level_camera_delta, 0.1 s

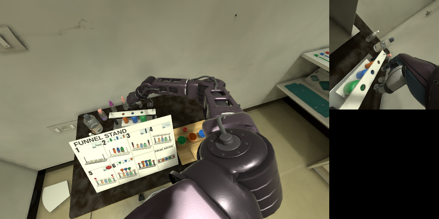R -165 569 458, -3 97 23, -99 0 -11, 28, tips 13 11 105, 13 67 105, 5 36 62, -8 34 55, -18 33 50. Base. Head -42 52. Camera 743, 0 79 61, 100 0 0

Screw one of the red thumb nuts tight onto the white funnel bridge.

R496500495498498504501t500501500i500499500m500500499r500500500l500500500 B500500500 E500500
